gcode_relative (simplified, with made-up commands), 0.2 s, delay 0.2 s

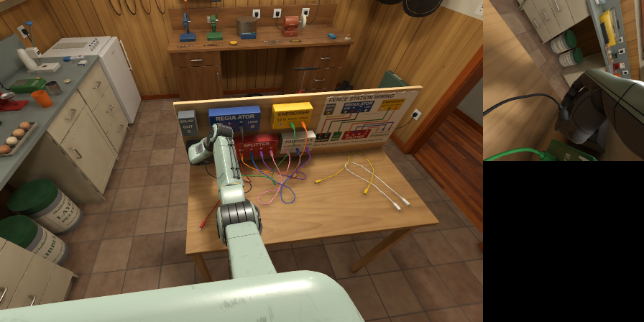R -46 753 106, 16 44 -88, -98 1 -17, 0, tips 22 42 129, 25 68 131, 8 53 78, -13 51 70. Base. Head 83 48. Camera 39 79 847, 8 66 -74, 99 -12 0

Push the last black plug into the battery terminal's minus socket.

G91 G1 X0.1 Y0.6 Z0.4
M100 (thumb) 0.4 1.8 -0.8
M100 (middle) 0.0 1.0 -0.9
